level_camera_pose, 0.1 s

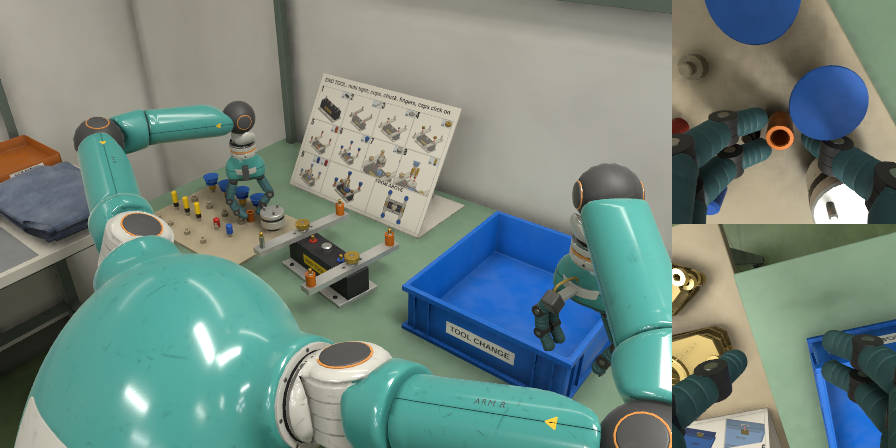R 292 591 626, 0 100 0, -61 0 79, 51, tips 0 -34 145, 12 34 147, -12 34 147. L -235 746 1299, 0 100 0, 99 0 16, 21, tips 0 20 145, 12 -19 146, -12 -16 145. Camera 774, -2 52 85, 100 4 0
R573648406500600500439500579051t500500500i500500500m500500500 L441686575500600500599500516021t500500500i500500500m500500500

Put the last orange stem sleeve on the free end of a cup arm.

L441687575500600500599500516017t500496500i500504500m500501502
